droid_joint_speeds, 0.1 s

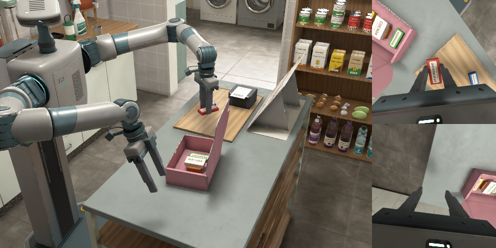R joints 121 54 -119 114 -93 68 -122, 629 -313 181, 35 0 -94, -2 100 0, 75. L joints 99 43 -96 98 -84 89 -79, 629 259 135, 0 1 -100, -73 69 1, 39. Torso joints 714. Base. Camera 1033 -1204 992, -28 81 -52, 95 31 -1

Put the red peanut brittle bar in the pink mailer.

[0.00, 0.00, 0.00, 0.00, 0.00, 0.00, 0.00, 0.41, -0.04, -0.59, 0.06, -0.14, -0.02, -0.05, -0.85, 0.77, -0.002, 0.000, 0.000, 0.00]
